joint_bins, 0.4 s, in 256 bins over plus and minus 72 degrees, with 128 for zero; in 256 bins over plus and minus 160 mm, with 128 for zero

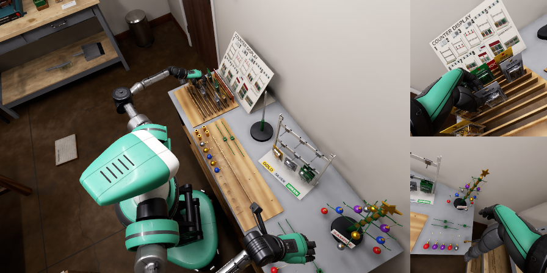R joints -2 128 36 95 114 -72 27, 506 -309 434, 0 0 -100, 100 0 0, 96, tips 15 -12 123, 21 106 124, 4 106 125, -13 107 122, -28 104 102. L joints 94 124 -98 91 123 -36 -32, 305 686 111, 21 -7 -97, -93 -31 -18, 17, tips 15 -31 125, 23 -63 126, 6 -62 125, -10 -40 66, -22 -39 60. Torso joints 224. Base. Camera 354 -392 1301, -5 51 -86, 98 -12 -13

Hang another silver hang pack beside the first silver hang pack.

128 128 128 128 128 128 128 255 128 128 128 128 128 128 128 128 128 128 128 128 128 128 128 128 128 127 128 128 128 128 45 128 128 128 128 128 128 128 128 128 128 128 128 128 128 128 128 128 128 128
